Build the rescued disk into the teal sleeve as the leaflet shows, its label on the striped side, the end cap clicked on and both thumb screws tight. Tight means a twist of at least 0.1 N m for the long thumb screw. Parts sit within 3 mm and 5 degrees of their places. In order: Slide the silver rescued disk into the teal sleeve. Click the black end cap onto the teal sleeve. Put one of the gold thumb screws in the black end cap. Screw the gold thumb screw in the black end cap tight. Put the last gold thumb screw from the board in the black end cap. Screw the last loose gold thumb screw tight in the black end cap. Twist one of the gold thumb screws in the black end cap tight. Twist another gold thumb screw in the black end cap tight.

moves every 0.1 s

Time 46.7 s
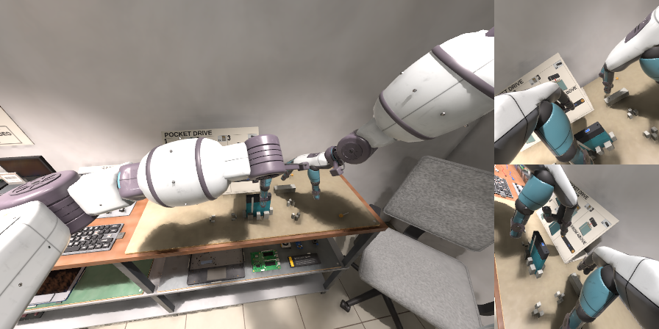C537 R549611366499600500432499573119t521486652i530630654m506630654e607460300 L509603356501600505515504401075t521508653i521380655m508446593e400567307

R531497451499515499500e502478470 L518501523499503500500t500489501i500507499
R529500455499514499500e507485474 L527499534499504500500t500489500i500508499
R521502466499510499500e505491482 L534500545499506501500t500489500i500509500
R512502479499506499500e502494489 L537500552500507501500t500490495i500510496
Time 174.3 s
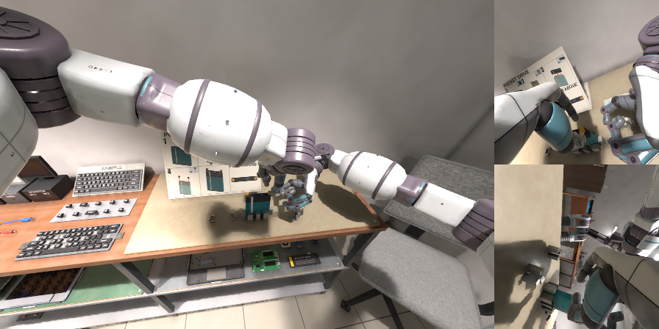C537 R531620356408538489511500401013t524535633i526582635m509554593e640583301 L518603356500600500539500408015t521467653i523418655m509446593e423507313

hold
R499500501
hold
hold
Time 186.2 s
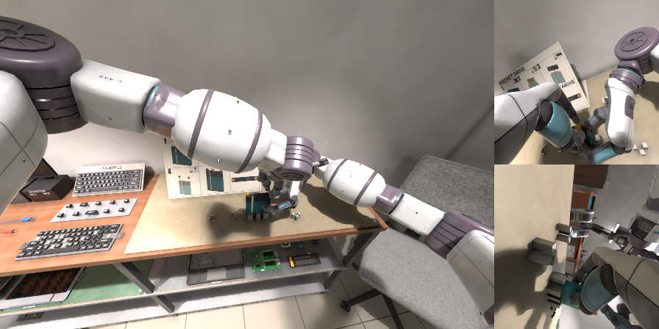C537 R517626355408538490511500401010t522542653i531572654m506573654e631596303 L519608356500600500539500408005t522461653i524425655m509446593e424510314

Rt505530488 Lt499494500i500505500
Li500504500
Lt500501500i501505500
Lt501490497i502509497m500500498
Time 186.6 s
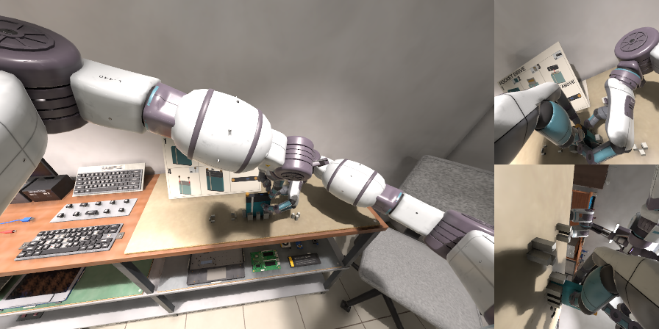C537 R517626355408538490511500401010t522542653i531572654m506573654e631596303 L519608356500600500539500408001t521459654i524429655m509446593e424510314

Lt502477492i503520492m500500496
Lt504466486i505529486
L500500500500502500500i506529486m500500496
L500500500500511500500t504467486i506530486m500500496
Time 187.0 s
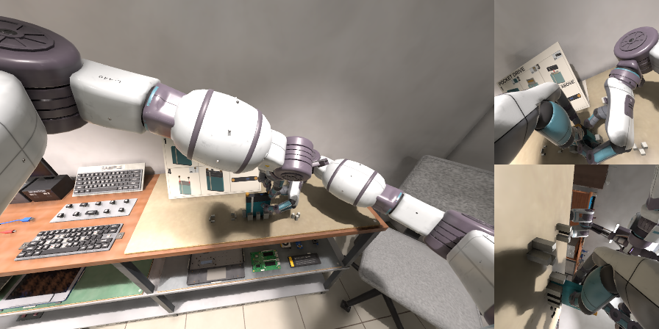C537 R517626355408538490511500401010t522542653i531572654m506573654e631596303 L519608356500600500537500407000t522456653i524430655m509446588e424510314

L500500501500521500500m500500496
L499499501500529500500m500500496
L500500501500533499500
L500500501500533499500m500500496
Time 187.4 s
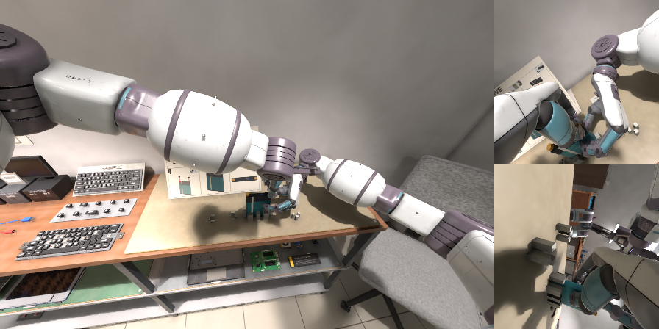C537 R517626355408538490511500401010t522542653i531572654m506572654e631596303 L519608356499600500498500400000t524456653i524430655m509446583e415509311

L500500501500528499500
L499500500500517499500t501468487m500500497
Lm500499497
hold
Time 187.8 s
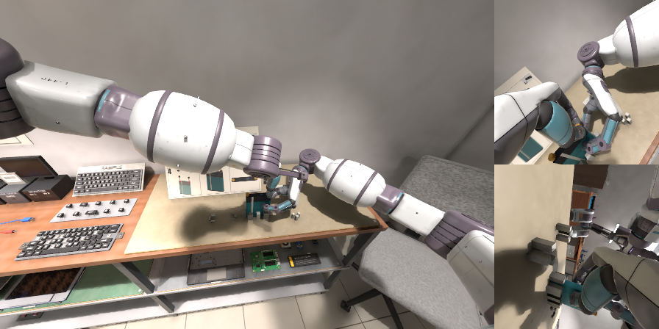C537 R517626355408538490511500401010t522542653i531572654m506572654e631596303 L519608356500600500478500402000t525456653i524430655m509445579e407510309

hold
L500500501t499484495i503516494
Lt501500500i500501500m500501501
Lt500501500i500499500
hold
Lt499500499i500500499
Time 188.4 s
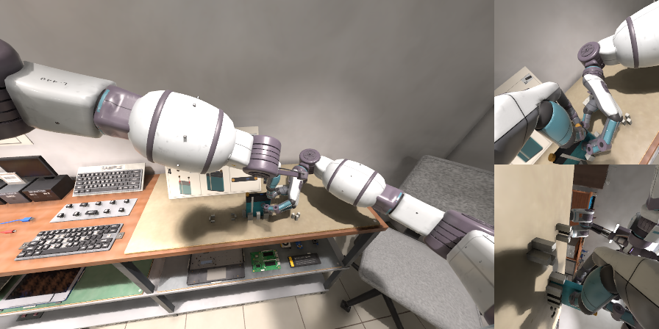C537 R517626355408538490511500401010t522542653i531572654m506572654e631596303 L519608356500600500478500402002t526458654i524428655m509446580e407510309

Li500499500
Lt499504500i499495500m500500501
Lt497508500i499490500m500500503
Lt497510500i499490500m500500508
Lt497506500i499494500m500500506
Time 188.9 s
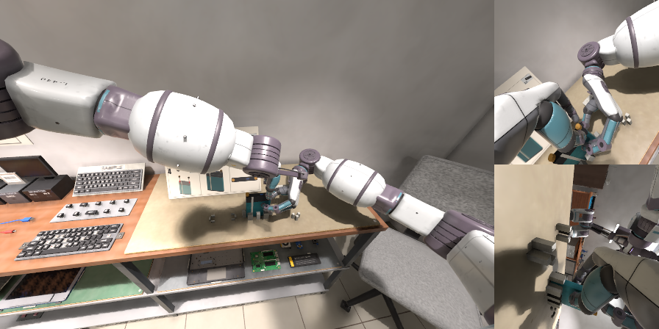C537 R517626355408538490511500401010t522542653i531572654m506572654e631596303 L519608356500600500478500402013t523466653i523419655m509446583e407510309

Lt498502500
Lm500500503
L500500500500498500500t499498500i500501500
L500500500500493500500t500498500m500500503
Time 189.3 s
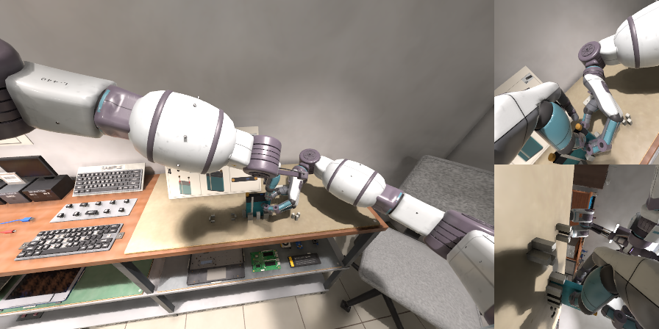C537 R517626355408538490511500401010t522542653i531572654m506572654e631596303 L519608356500600500480500402015t521467653i523417655m509446589e407510309

L501500500499485500500m500500503
L501500500499476500500e524498508
L500500500500470501500m499500503
L500499499500468501500
